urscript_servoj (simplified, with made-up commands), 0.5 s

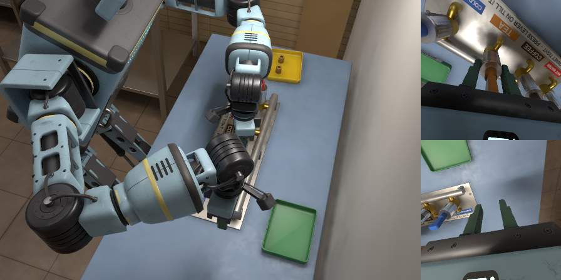R joints 127 64 -89 101 97 -100 41, 490 -374 221, 0 0 -100, -6 -100 0, 33. L joints 120 -2 -95 80 -86 86 -80, 466 -91 127, 0 0 -100, -32 95 0, 39. Torso joints 408. Base. Camera 573 -822 1033, -16 61 -77, 97 26 0
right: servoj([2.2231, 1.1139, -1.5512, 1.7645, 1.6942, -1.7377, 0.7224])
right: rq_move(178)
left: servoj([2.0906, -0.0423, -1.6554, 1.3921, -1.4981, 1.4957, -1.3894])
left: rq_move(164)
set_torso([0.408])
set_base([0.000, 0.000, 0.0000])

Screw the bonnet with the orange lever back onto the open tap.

right: servoj([2.2225, 1.1145, -1.5513, 1.7641, 1.6940, -1.7371, 0.7213])
left: servoj([2.0683, -0.0405, -1.6283, 1.3913, -1.5244, 1.5153, -2.4702])
left: rq_move(187)
set_base([0.000, 0.000, -0.0001])
